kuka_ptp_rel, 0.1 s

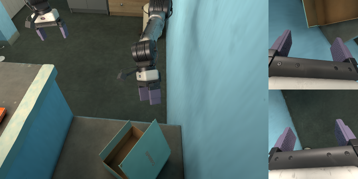R joints 42 31 -70 105 50 -81 -141, 437 -82 378, 6 18 -98, 45 -88 -13, 94. L joints 4 6 13 92 -17 -57 131, 511 430 319, 56 44 -70, -43 -56 -70, 94. Torso joints 483. Base. Camera 877 566 863, -54 -30 -78, -48 88 0

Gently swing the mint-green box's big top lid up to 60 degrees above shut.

L: PTP_REL {A1 0.01, A2 -0.04, A3 -0.04, A4 0.01, A5 -0.05, A6 -0.02, A7 0.04}
